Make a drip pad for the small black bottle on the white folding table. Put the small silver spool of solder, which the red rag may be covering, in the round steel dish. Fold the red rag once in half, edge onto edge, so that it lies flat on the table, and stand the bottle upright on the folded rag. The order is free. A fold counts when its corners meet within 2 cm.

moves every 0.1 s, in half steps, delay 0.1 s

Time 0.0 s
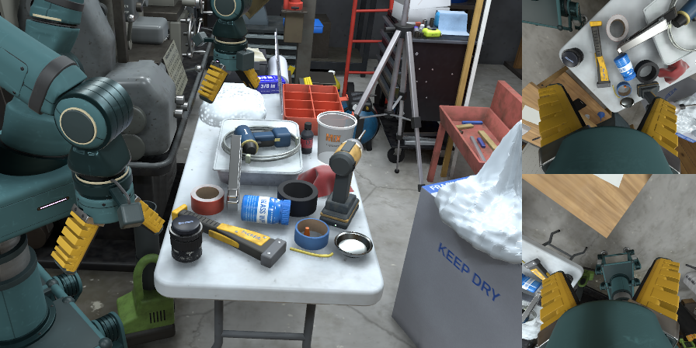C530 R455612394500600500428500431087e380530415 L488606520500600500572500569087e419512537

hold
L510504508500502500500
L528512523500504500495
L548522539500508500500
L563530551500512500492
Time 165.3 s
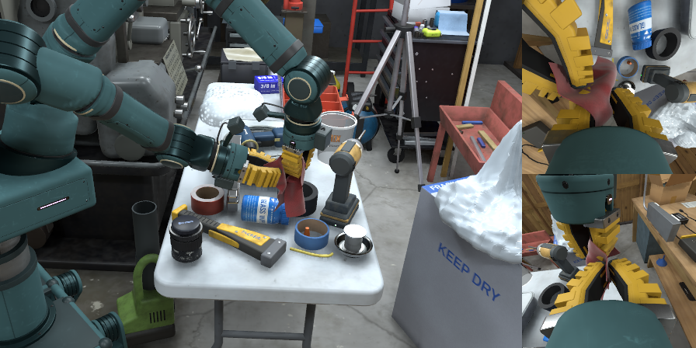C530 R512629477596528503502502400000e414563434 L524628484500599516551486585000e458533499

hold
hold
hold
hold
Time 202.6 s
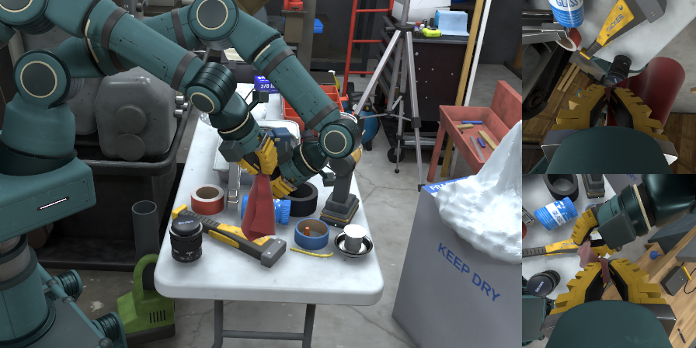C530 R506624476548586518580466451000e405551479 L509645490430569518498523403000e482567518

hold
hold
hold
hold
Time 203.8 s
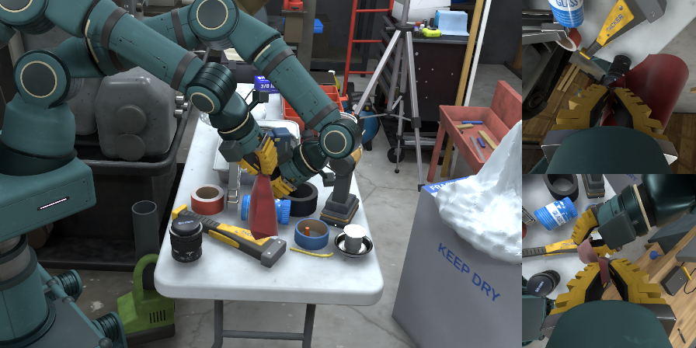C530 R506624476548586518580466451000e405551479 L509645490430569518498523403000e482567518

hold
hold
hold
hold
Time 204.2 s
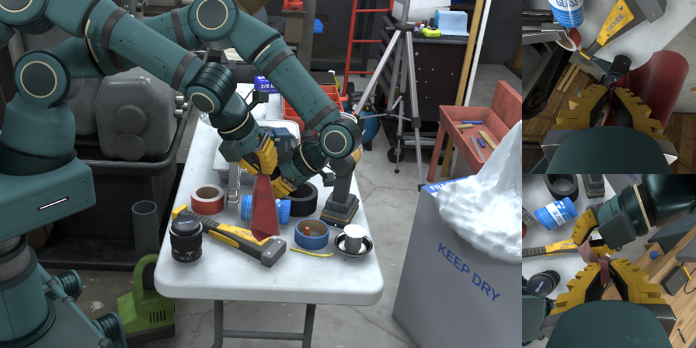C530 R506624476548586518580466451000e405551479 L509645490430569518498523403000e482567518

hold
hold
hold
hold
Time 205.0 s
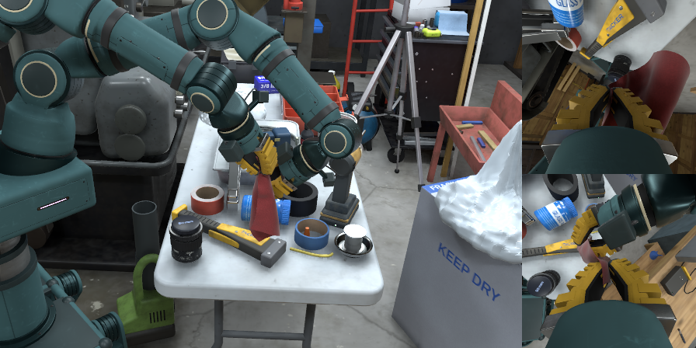C530 R506624476548586518580466451000e405551479 L509645490430569518498523403000e482567518

hold
hold
hold
hold
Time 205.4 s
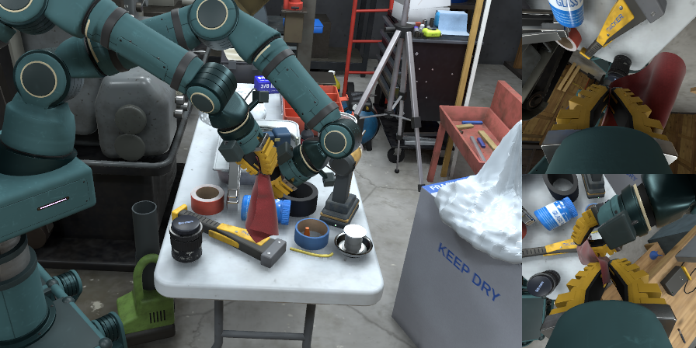C530 R506624476548586518580466451000e405551479 L509645490430569518498523403000e482567518

hold
hold
hold
hold
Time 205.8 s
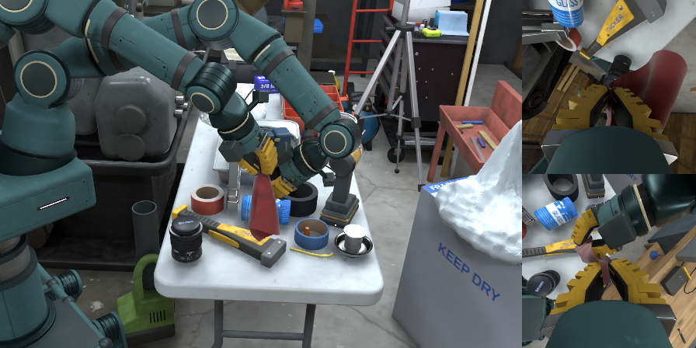C530 R506624476548586518580466451000e405551479 L509645490430569518498523403000e482567518

hold
hold
hold
hold
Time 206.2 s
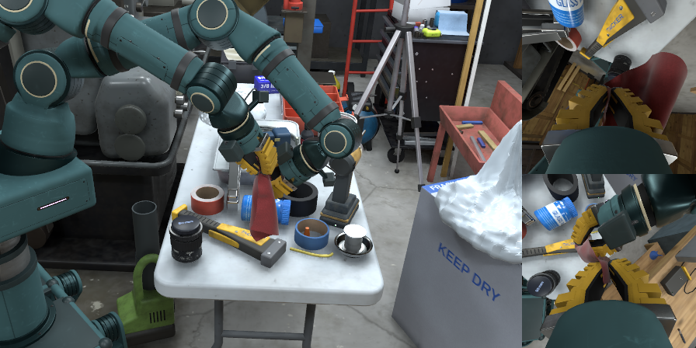C530 R506624476548586518580466451000e405551479 L509645490430569518498523403000e482567518

hold
hold
hold
hold
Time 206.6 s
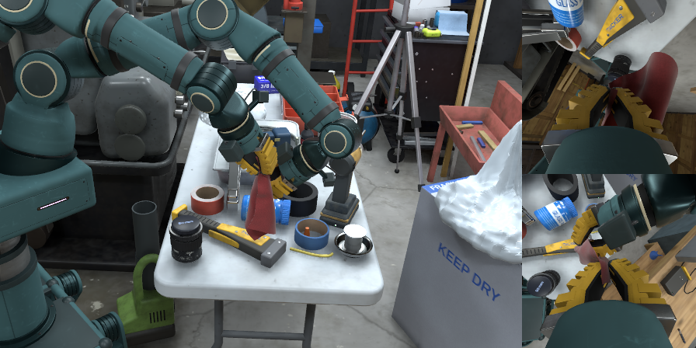C530 R506624476548586518580466451000e405551479 L509645490430569518498523403000e482567518

hold
hold
hold
hold
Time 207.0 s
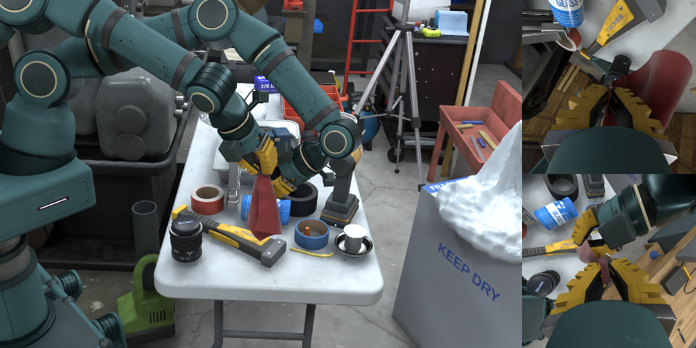C530 R506624476548586518580466451000e405551479 L509645490430569518498523403000e482567518

hold
hold
hold
hold
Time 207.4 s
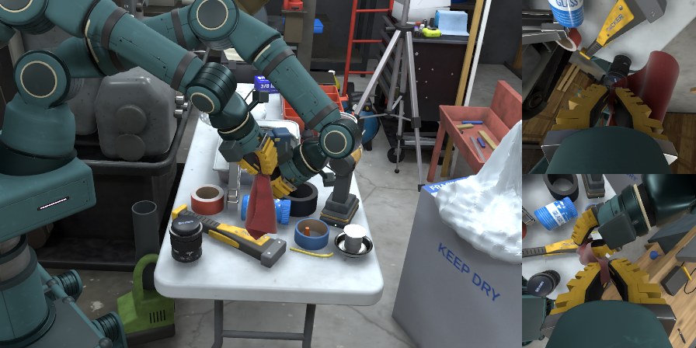C530 R506624476548586518580466451000e405551479 L509645490430569518498523403000e482567518

hold
hold
hold
hold
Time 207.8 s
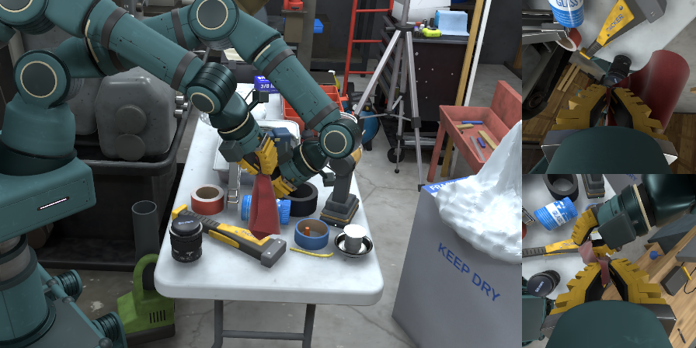C530 R506624476548586518580466451000e405551479 L509645490430569518498523403000e482567518

hold
hold
hold
hold
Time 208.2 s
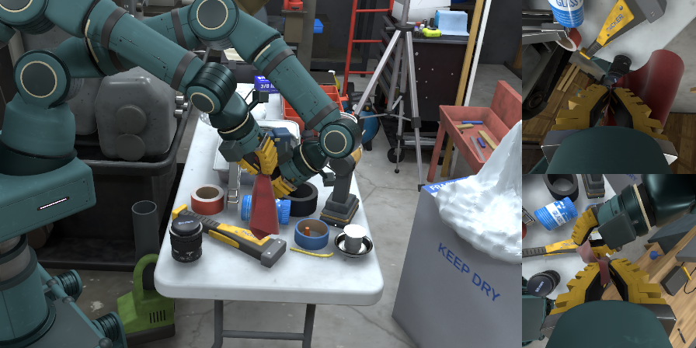C530 R506624476548586518580466451000e405551479 L509645490430569518498523403000e482567518

hold
hold
hold
hold
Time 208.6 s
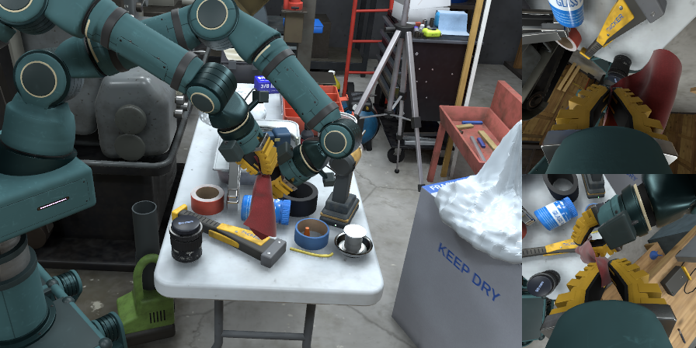C530 R506624476548586518580466451000e405551479 L509645490430569518498523403000e482567518

hold
hold
hold
hold
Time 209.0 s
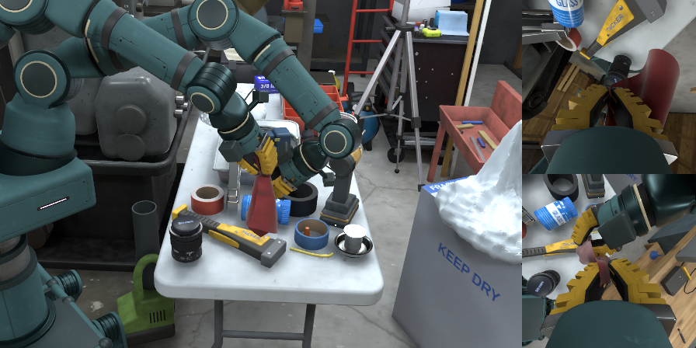C530 R506624476548586518580466451000e405551479 L509645490430569518498523403000e482567518

hold
hold
hold
hold
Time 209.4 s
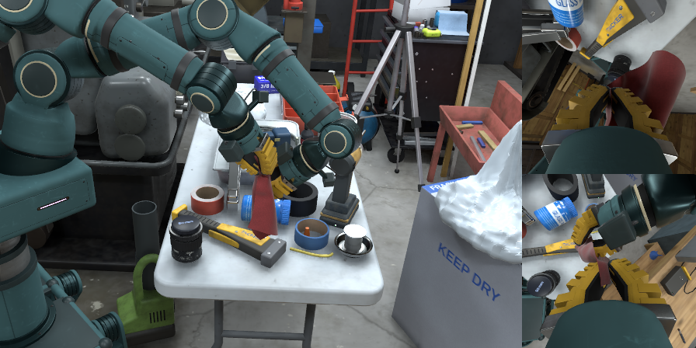C530 R506624476548586518580466451000e405551479 L509645490430569518498523403000e482567518

hold
hold
hold
hold
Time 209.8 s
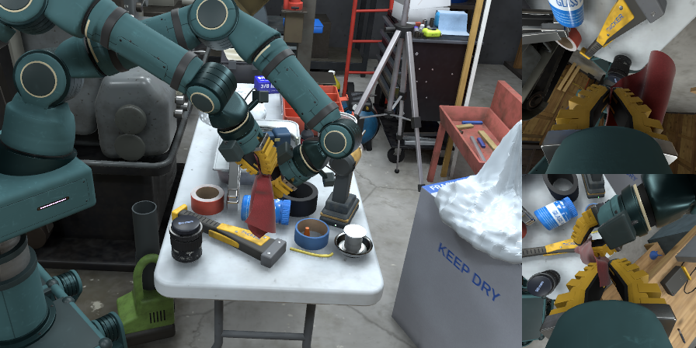C530 R506624476548586518580466451000e405551479 L509645490430569518498523403000e482567518

hold
hold
R505500492503506498500 L512498493499502494500
R509500488505512497500 L524498486496502486500
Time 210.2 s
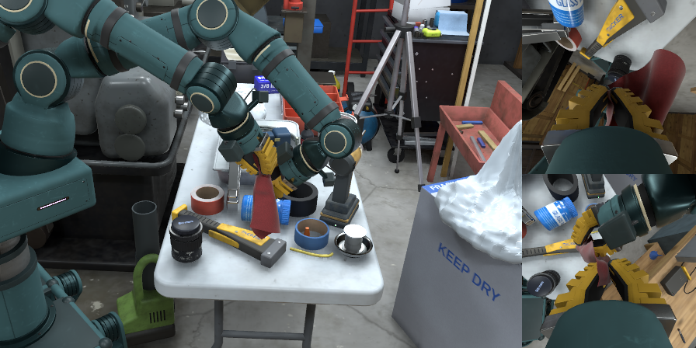C530 R506624476548586518580466450000e405551479 L510645490430569518498523403000e482567518

R510498485508516498500 L531494482497502479500
R511498484510518497500 L537494480495502475500
R515498482511520496500 L542492477495504473500
R517502481512522497500 L546492475494504471500
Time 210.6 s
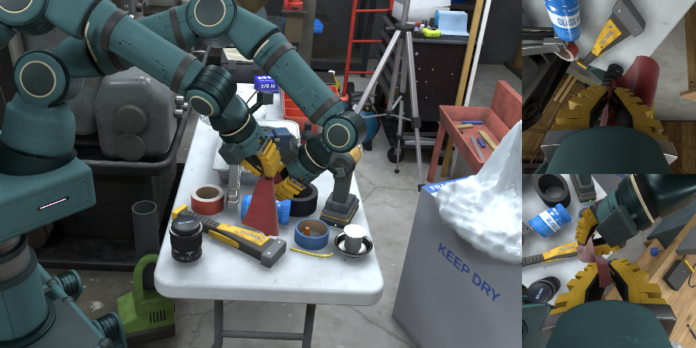C530 R509624472553583517572467439000e406552477 L517643486443580517499520402000e481564516

R518500483514524496500 L547490473493504469500
R518502480513526495500 L548488472494504466500
R518502480513526495500 L549486469494504466500
R520504479514528496500 L551486468493504465500
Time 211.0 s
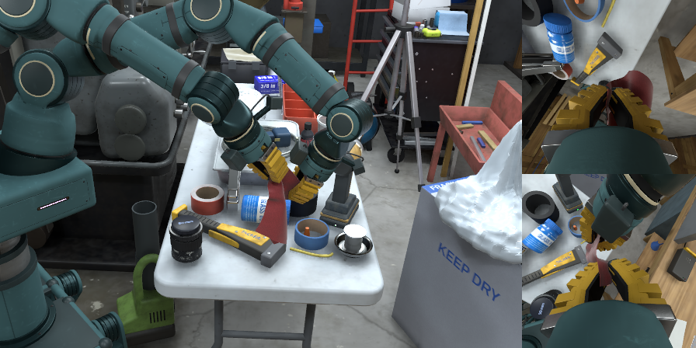C530 R513624468558580515558472423000e407554476 L527641480464592514501516401000e479561513

R523504480514528496500 L552484467493504465500
R524504481515528494500 L551482465495504464500
R524506481515528494500 L550482466495504464500
R525508483514526496500 L547482465493504465500
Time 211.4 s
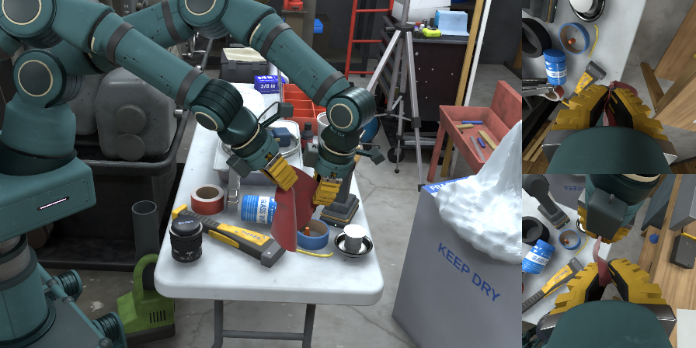C530 R517625464564576511539480410000e410558476 L539637472490599511501511401000e478558510

R526506485514526496500 L545482466493504465500
R524508486513526495500 L543484467494504466500
R524508486511524496500 L539482468492504467500
R525506487511522496500 L536482470493502469500
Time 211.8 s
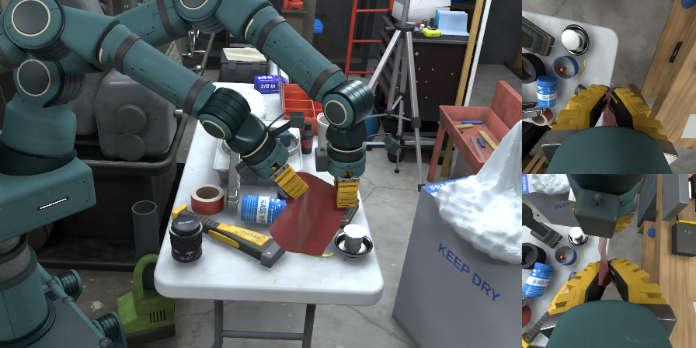C530 R523626460568573505520489403000e412564476 L548633465516599506500506400000e476555508

R523508489511522496500 L532482472495502473500
R522508487510520497500 L529486474495504475500
R519506489508516498500 L525488476496504477500
R517504493507514496500 L521488481498502480500
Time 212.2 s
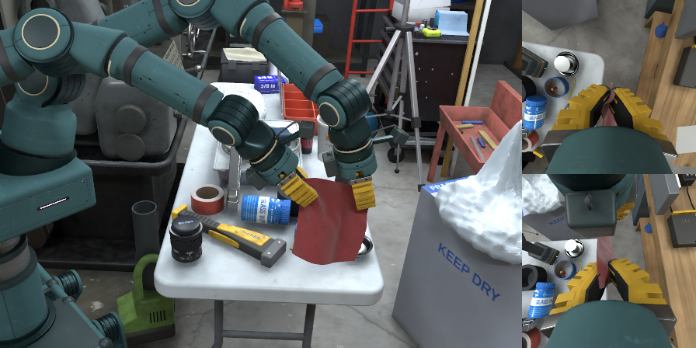C530 R528628457570572500504497400000e415570476 L555630458536593501498501400000e475553505

R510502497505510497500 L512492488498500489500
L503498498
hold
hold
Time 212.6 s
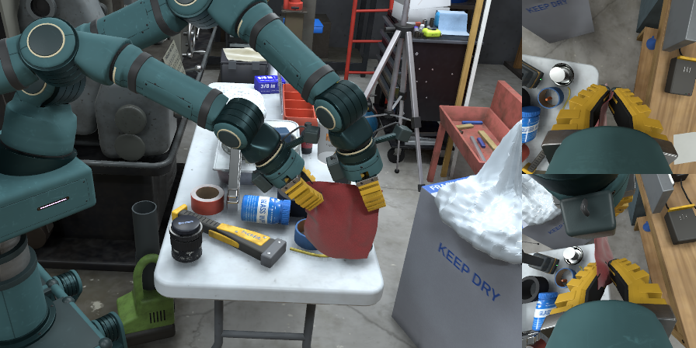C530 R530628457571571499498500400000e415572476 L557628456542591500498500400000e474552504

hold
hold
hold
hold
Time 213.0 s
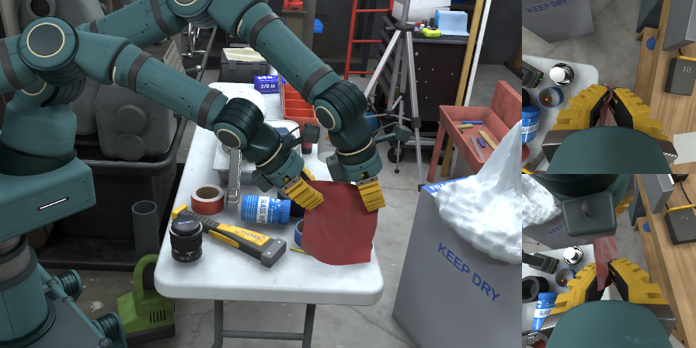C530 R530628457571570499498500400000e415572476 L557628456542591500498501400000e474552504

hold
hold
hold
hold
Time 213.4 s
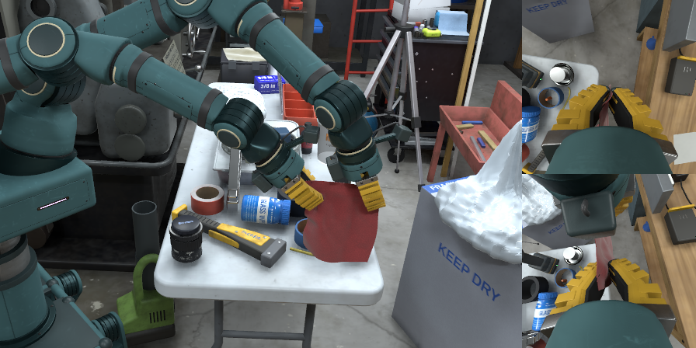C530 R530628457571570499498500400000e415572476 L557628456542591500498500400000e474552504

hold
hold
hold
hold
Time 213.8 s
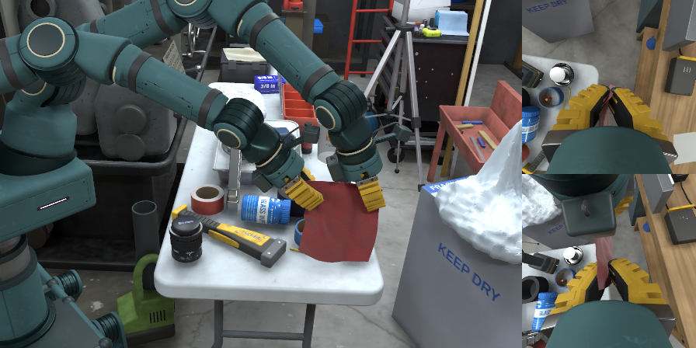C530 R530628457571570499498500400000e415572476 L557628456542591500498500400000e474552504

hold
hold
hold
hold
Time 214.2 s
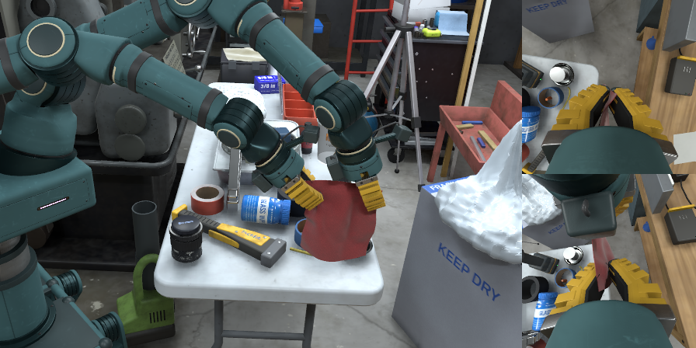C530 R530628457571570499498500400000e415572476 L557628456542591500498501400000e474552504

hold
hold
hold
hold
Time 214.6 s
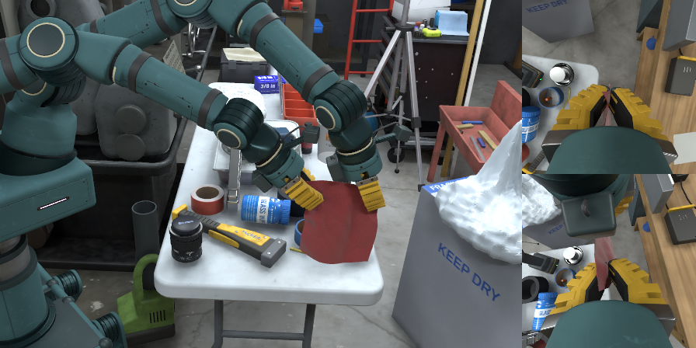C530 R530628457571570499498500400000e415572476 L557628456542591500498501400000e474552504

hold
hold
hold
hold
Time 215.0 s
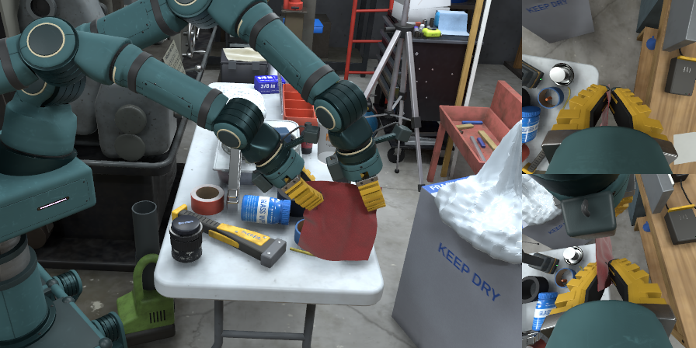C530 R530628457571570499498500400000e415572476 L557628456542591500498501400000e474552504

hold
hold
hold
hold
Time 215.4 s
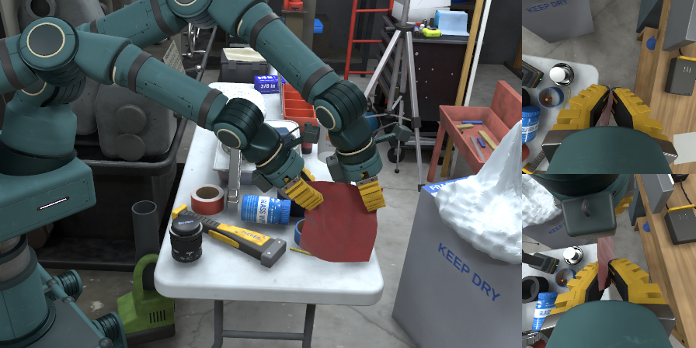C530 R530628457571570499498500400000e415572476 L557628456542591500498500400000e474552504

hold
hold
hold
hold
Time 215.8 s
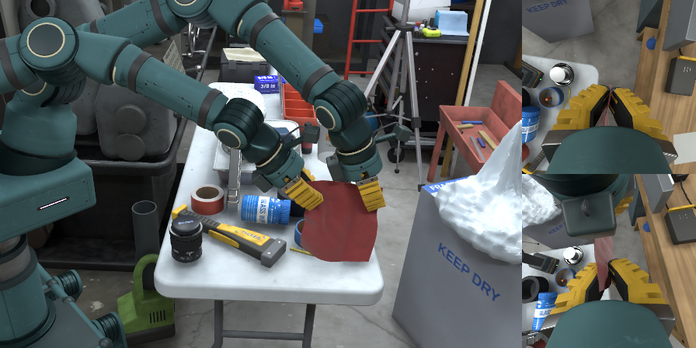C530 R530628457571570499498500400000e415572476 L557628456542591500498501400000e474552504

hold
hold
hold
hold
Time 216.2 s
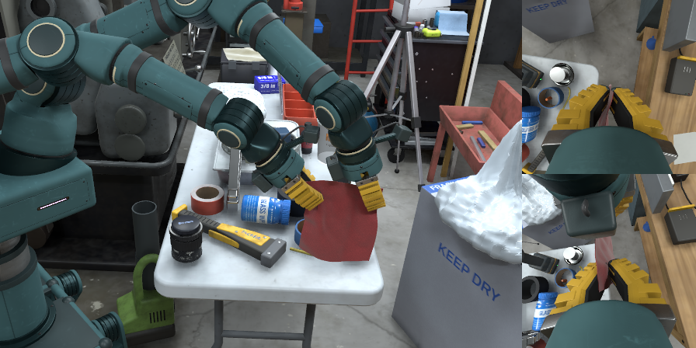C530 R530628457571570499498500400000e415572476 L557628456542591500498501400000e474552504

hold
hold
hold
hold
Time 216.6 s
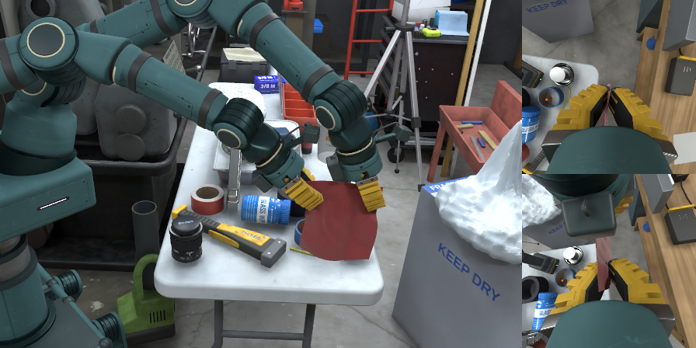C530 R530628457571570499498500400000e415572476 L557628456542591500498501400000e474552504

hold
hold
hold
hold
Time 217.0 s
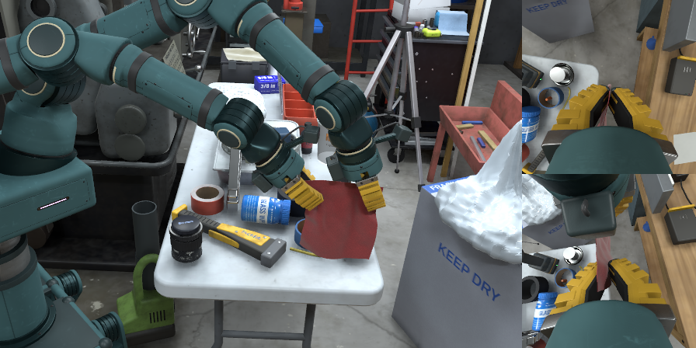C530 R530628457571570499498500400000e415572476 L557628456542591500498501400000e474552504

hold
hold
hold
hold
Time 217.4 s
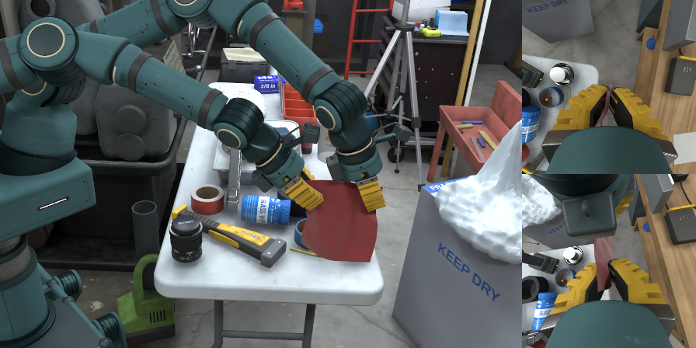C530 R530628457571570499498500400000e415572476 L557628456542591500498501400000e474552504

hold
hold
hold
hold
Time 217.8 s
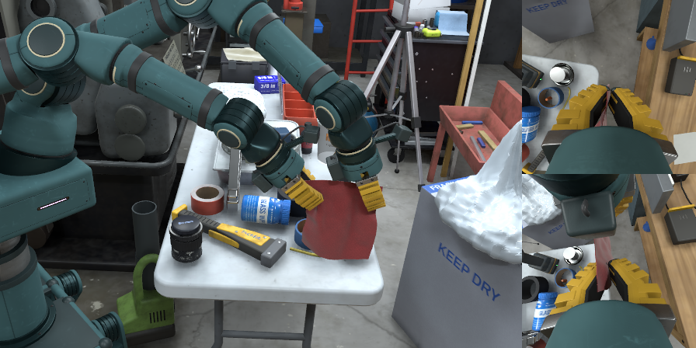C530 R530628457571570499498500400000e415572476 L557628456542591500498501400000e474552504

hold
hold
hold
hold
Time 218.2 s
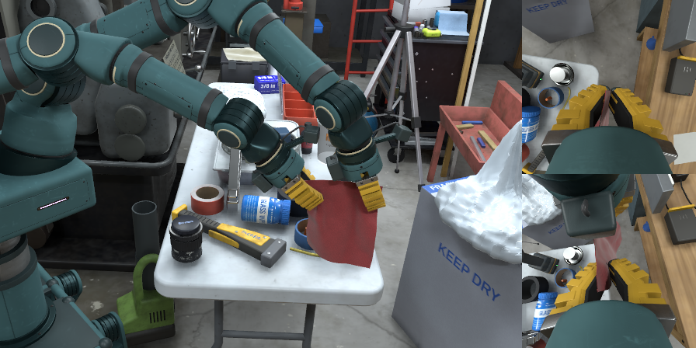C530 R530628457571570499498500400000e415572476 L557628456542591500498501400000e474552504

hold
hold
hold
hold
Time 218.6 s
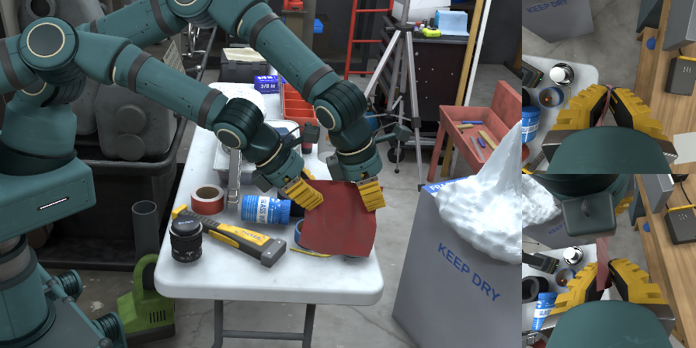C530 R530628457571570499498500400000e415572476 L557628456542591500498501400000e474552504

hold
hold
hold
hold
